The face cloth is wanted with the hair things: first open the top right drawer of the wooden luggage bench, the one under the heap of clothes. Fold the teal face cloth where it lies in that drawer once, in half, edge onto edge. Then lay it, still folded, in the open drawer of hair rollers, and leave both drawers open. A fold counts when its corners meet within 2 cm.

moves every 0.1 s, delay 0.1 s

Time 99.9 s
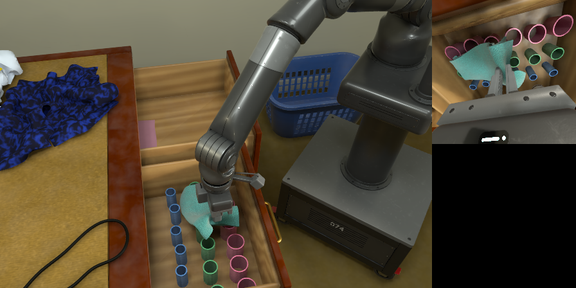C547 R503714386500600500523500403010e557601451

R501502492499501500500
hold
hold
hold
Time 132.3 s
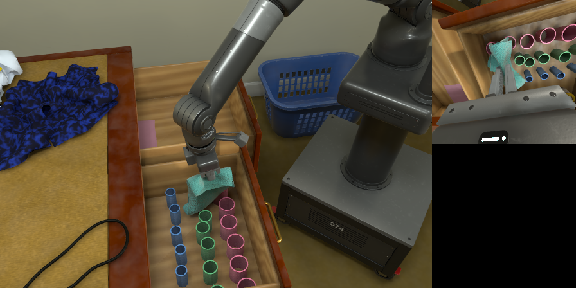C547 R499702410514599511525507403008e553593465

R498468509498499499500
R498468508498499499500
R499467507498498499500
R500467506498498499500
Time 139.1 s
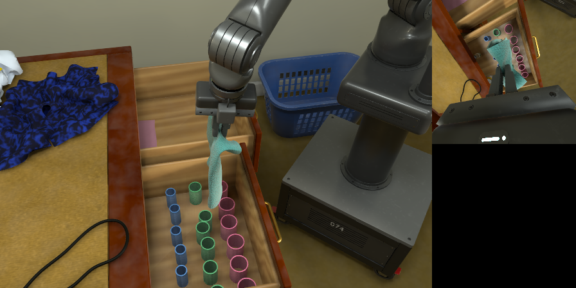C547 R504655397490599513599508509008e565571470

R505499477500481502500
R504499477500481502500
R505500476500481502500
R505501476500481501500e497509492
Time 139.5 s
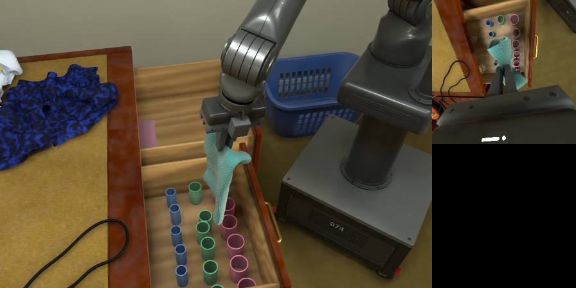C547 R506655389486598510594510533008e565573466

R505500476500481501500
R504500476500481502500
R505500476499481501500
R504501477499481501500
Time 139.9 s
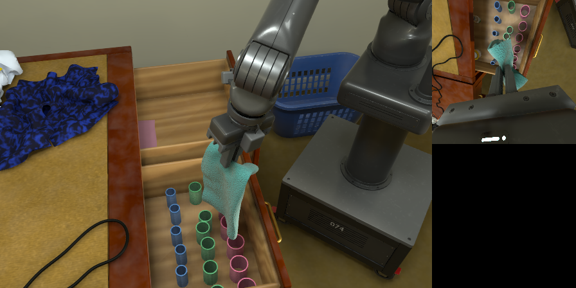C547 R508655377481598505579512560008e565576462

R504501477499481501500
R505501476498481501500
R505501476498481501500
R505502476499481500500
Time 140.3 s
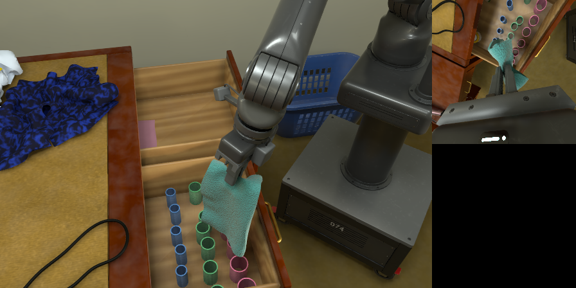C547 R510655368480598499562514577008e564580459

R505502477499481500500
R505501477498481501500
R505501476498481501500
R504501477499481501500
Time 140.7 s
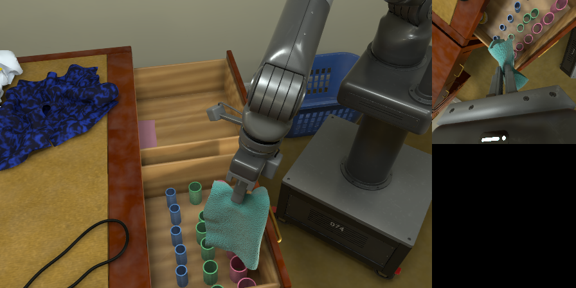C547 R513656357481598490535516592008e564585455

R505502477499481501500
R505501477498481501500
R506502476498481500500
R505501477499481500500
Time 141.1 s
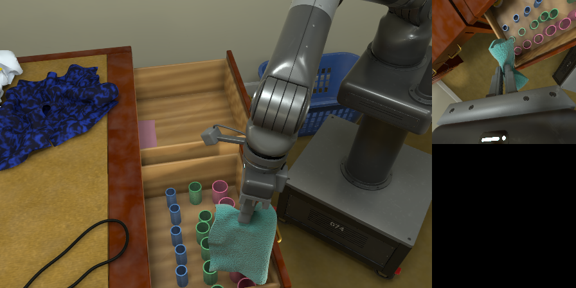C547 R515657347484597483509518598008e564591449

R506502476499481501500
R505501478499482501500
R504501482499485501500
R503501487499489500500
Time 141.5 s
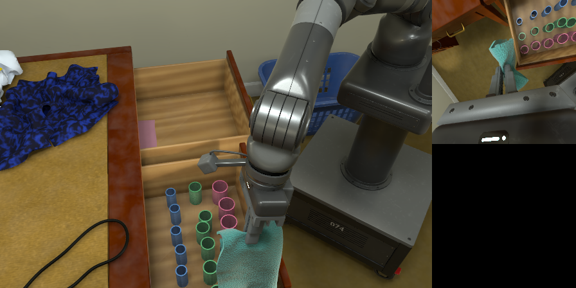C547 R517658337489597478482520596008e566600442

R502501493499494500500
hold
hold
hold
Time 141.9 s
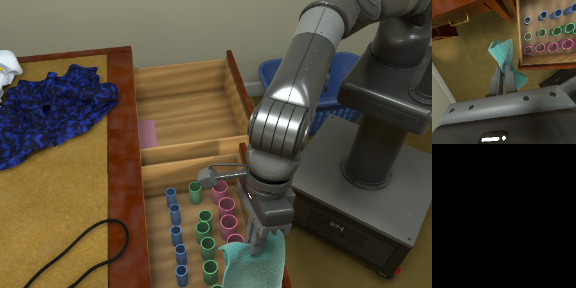C547 R518658334491597476472521594008e567603438

hold
hold
hold
hold
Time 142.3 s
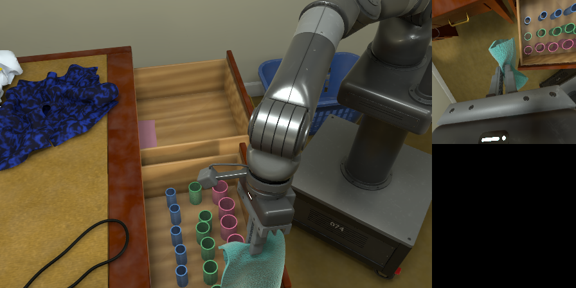C547 R518658334491597476472521594008e567603439

R500499500500499500500
hold
hold
hold
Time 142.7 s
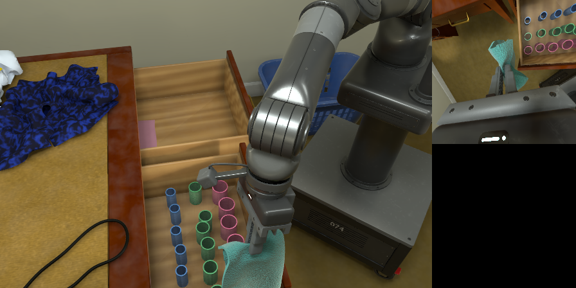C547 R518658334491597476472521594008e567603438

hold
hold
hold
hold
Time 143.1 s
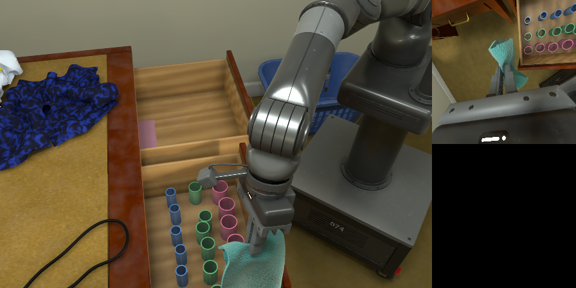C547 R518658334491597476472521594008e567603438

hold
hold
hold
hold
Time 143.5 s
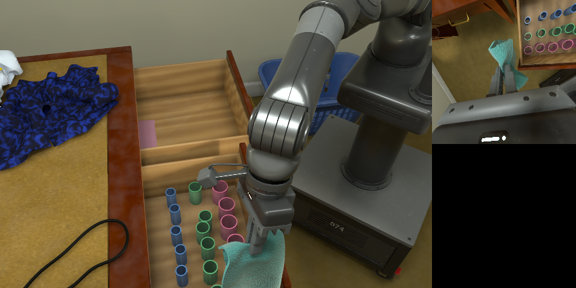C547 R518658334491597476472521594008e567603438

hold
hold
hold
hold
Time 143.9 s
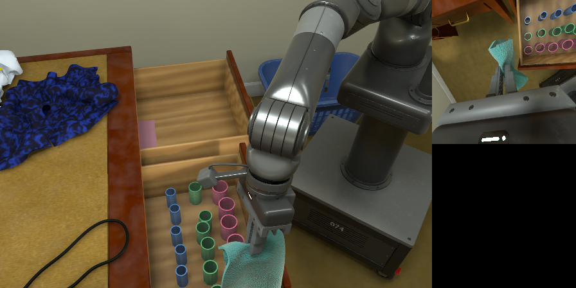C547 R518658334491597476472521594008e567603438

R499510500
R497520500
R496528501500500500500
R496529502
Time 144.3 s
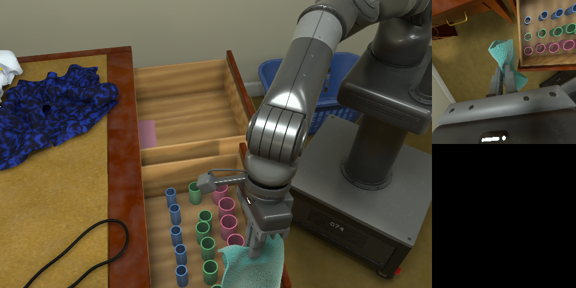C547 R518662334491597476472521594008e567605438

R496531503500501500500
R495530505
R495527512e486504514
R495523519500501501500e483497521
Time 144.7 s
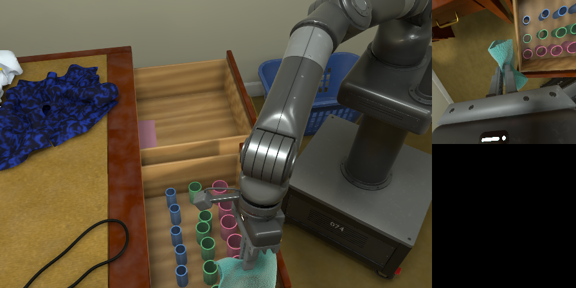C547 R516674335491597476473521594008e564609440

R494518525501502501500
R495515528
R494514528501501500500
R495516527502501500500
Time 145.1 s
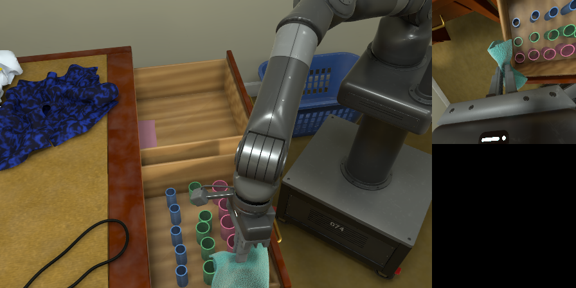C547 R513684345489597477475519595008e557606449

R496519525
R496521524502500500500
R495523522502501500500
R496524520502501500500
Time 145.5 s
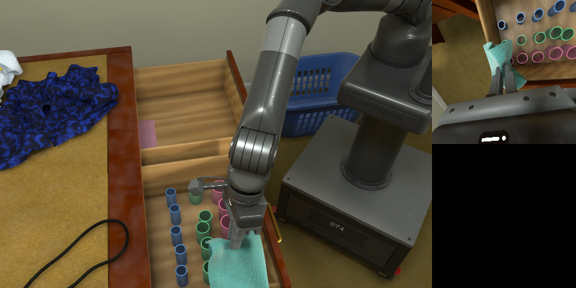C547 R511691354489597479476518596008e553604457

R497525520
R497525519502500500500
R497522517
R498517513501500501500
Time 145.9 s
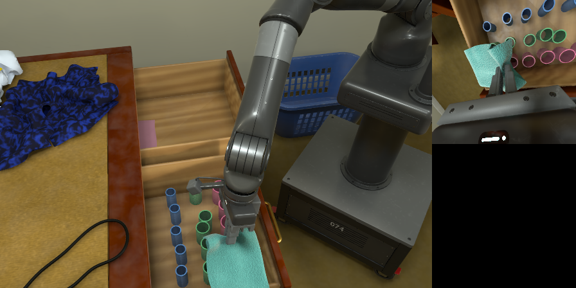C547 R510703364489598482478515596008e550605461

R499509508
hold
R500500500
R500500500501501500500
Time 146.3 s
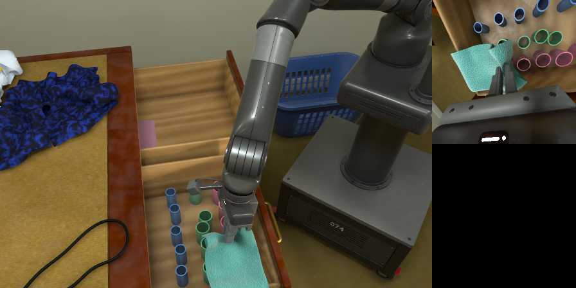C547 R509707367488598483478514596008e549606463

hold
R500499500
hold
hold
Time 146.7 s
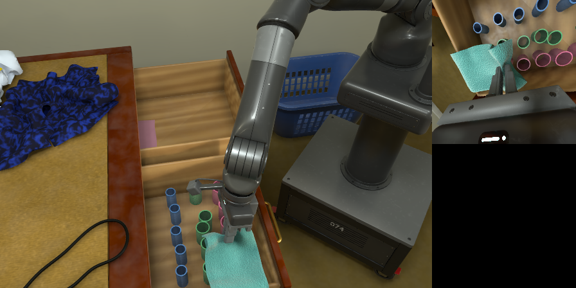C547 R509708367488598483478514597008e549606462

hold
hold
hold
hold
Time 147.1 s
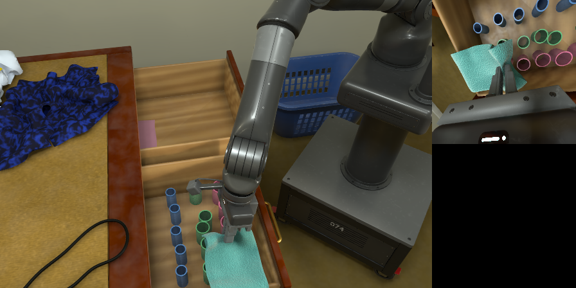C547 R509707367488598483478514597008e549606462

hold
hold
hold
hold
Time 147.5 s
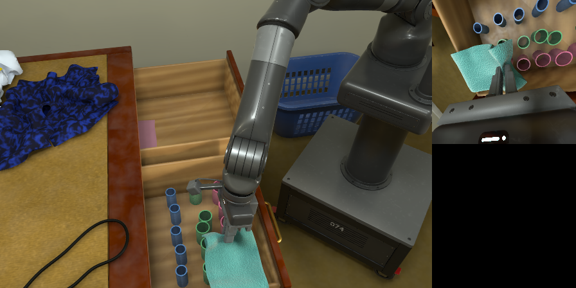C547 R509707367488598483478514597008e549606462

R499508505
R498516510501500500500
R497521514502500500500
R497521517
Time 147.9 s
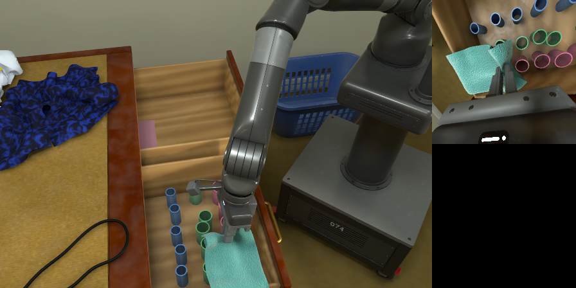C547 R508711369488598483478514597008e548607463

R496519520503500501500
R495515523504500501500
R495510525504500501500
R494505527504500501500e495496514
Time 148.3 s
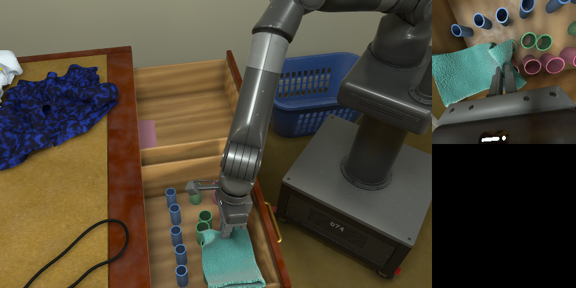C547 R507718376487598487478510597007e546608465

R496502525504500501500
R497501521504500500500
R498500512
hold
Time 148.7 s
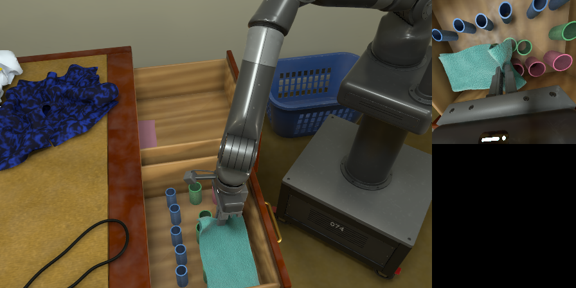C547 R505720388486599492478505597007e545606470

hold
hold
hold
hold
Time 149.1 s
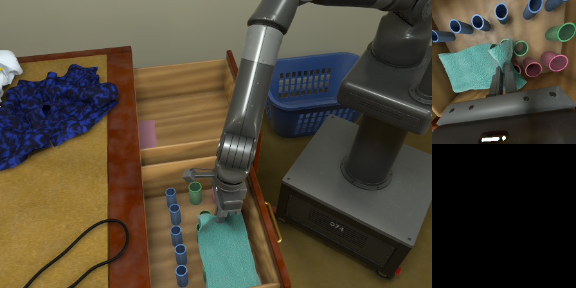C547 R504720389486599493478504597007e545606471

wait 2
R496501502503500500500
R493503503504500500500
R494506502504500499500
R497508501503500498500
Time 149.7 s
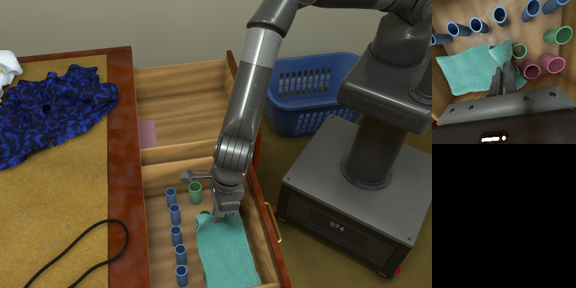C547 R503721390486599496478501598007e545608470

R499509499501500498500
R499508499501500498500
R499505500
hold
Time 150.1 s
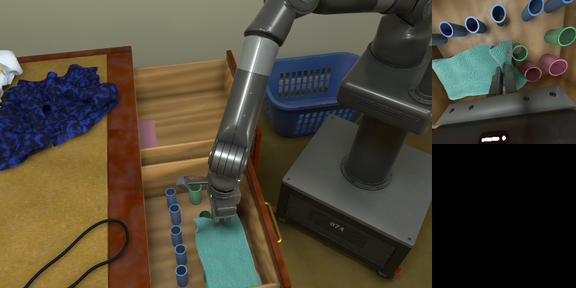C547 R502725389489599498478499598007e544612468

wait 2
R500500500500500500540
R500500500500500500540
R500500500500500500540
R500499500500500500540
R500499500500500500540
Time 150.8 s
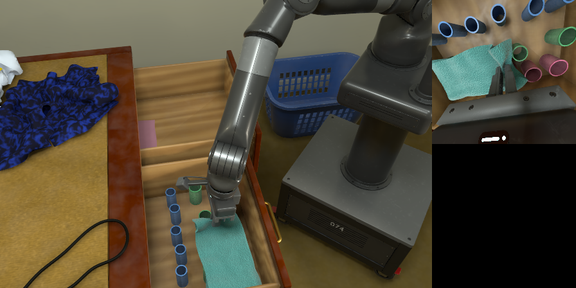C547 R502725389490599498478500598007e544613468

R500500500500500500533
hold
hold
hold
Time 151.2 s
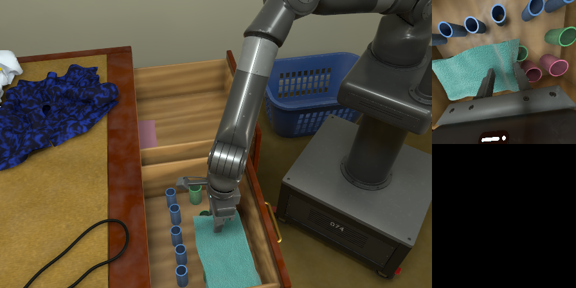C547 R502725389490599498478500598047e544613468

hold
hold
R500493500
R500483500
R500472502
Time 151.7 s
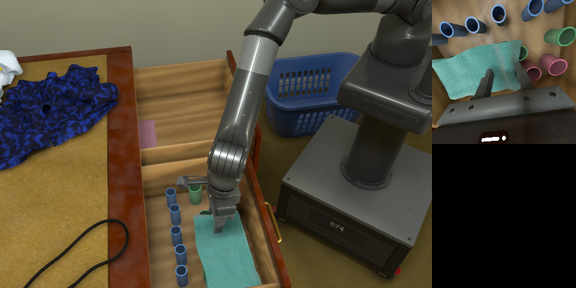C547 R502723389490599498478500598049e544612468

R499465505
R496465512498500500500
R493471521494500500500
R490477529491500500500
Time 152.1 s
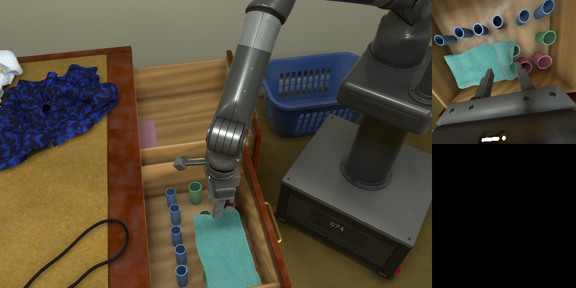C547 R501710393489599496478502598049e545603473

R489480532490500499500
R489483533490500499500
R488483533490500500500
R490485529491500500500
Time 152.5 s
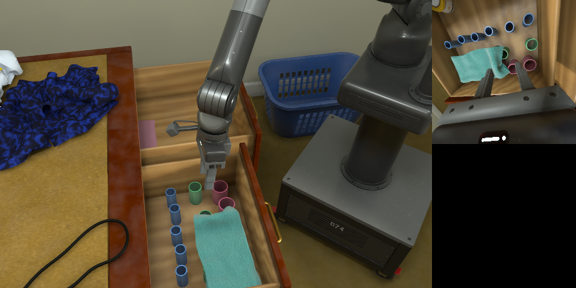C547 R496702405490598483478515597049e543594492

R492488522494500499500
R496494513496500499500
R498497505
hold
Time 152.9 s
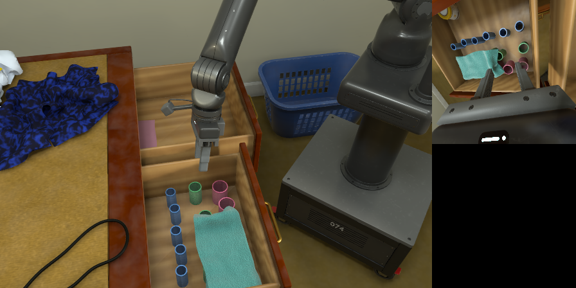C547 R493697414490596473479524595049e543591506

hold
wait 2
R494502501499499497500
R487504502497498493500
R480507504496496489500
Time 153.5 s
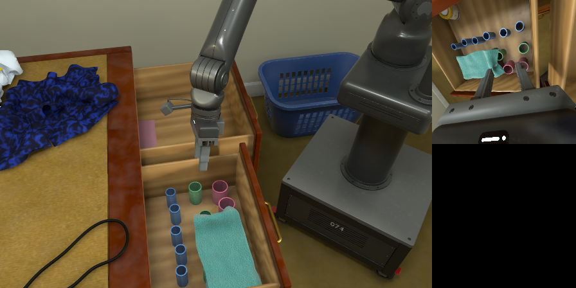C547 R492697414492596472478525594049e542592507

R476507503495495487500
R475508503494495485500
R475507504493495485500
R475507504494495486500
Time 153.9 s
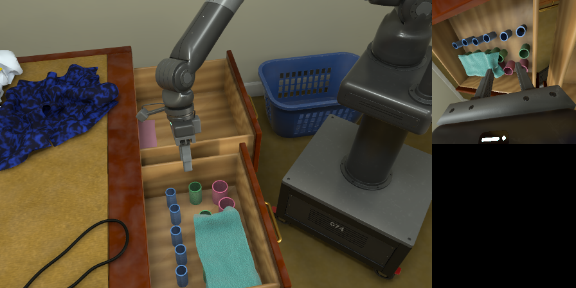C547 R482700415512593466478536591049e536611510

R476507503494495487500
R481506502495496489500
R486504503497498492500
R493501501498499496500
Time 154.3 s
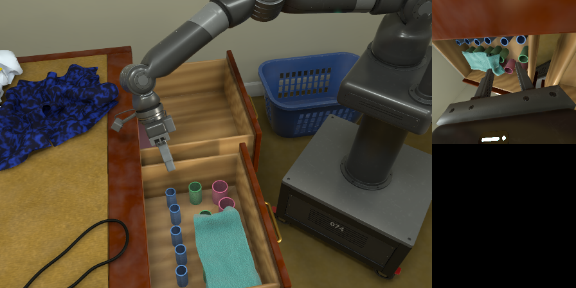C547 R473703417530586460480547586049e534631499

hold
R499500500
hold
hold
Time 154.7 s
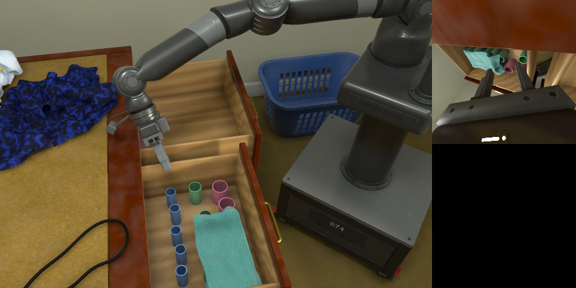C547 R471703417536584458481550584049e534635493

R507501492505501502497
R515502483509501505500
R521502475512501507500
R523502473513502508500
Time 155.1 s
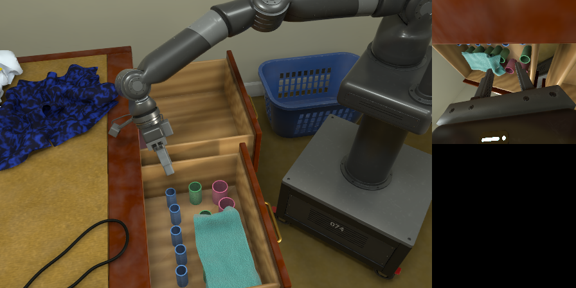C547 R474704414532587464480544588049e534631493

R525503471514502509500e506477480
R524505473515502509500
R523510473514502508500
R521516476512502507500
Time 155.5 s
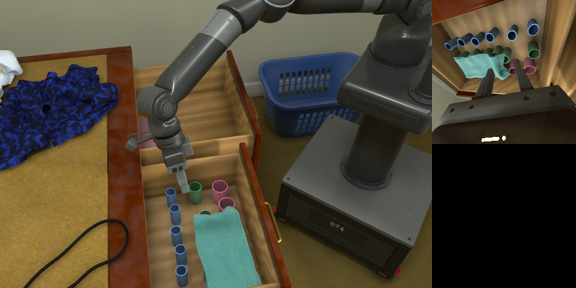C547 R483706404522595479478525594046e537621485

R520524480510501505500
R518528483509501504500
R514527486507501504500
R511521490505501503500
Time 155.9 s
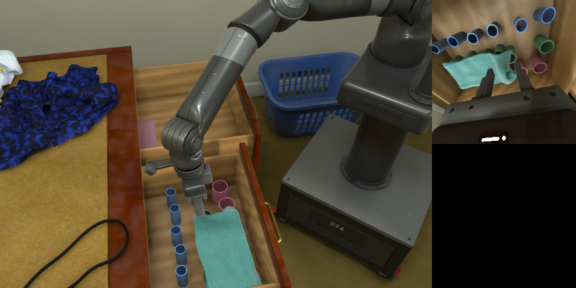C547 R493715393512599497479505598046e541622472

R506512495
R502504498501500501500
hold
hold
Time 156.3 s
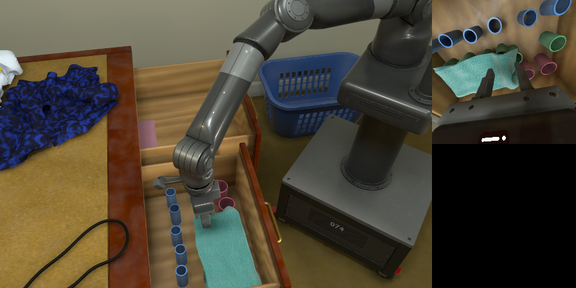C547 R496721391509600502480500598046e543624467

R499507500499500501500
R498513499499500503500
R498515500499500503500
R499511500
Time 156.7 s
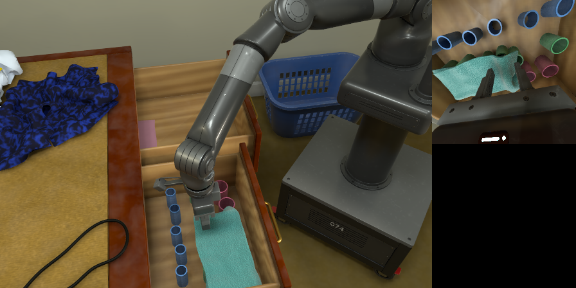C547 R495723391507600501480500598046e543625467

R499511501500500502500
R499509499500500502489
R500506498
R501502498500500500490
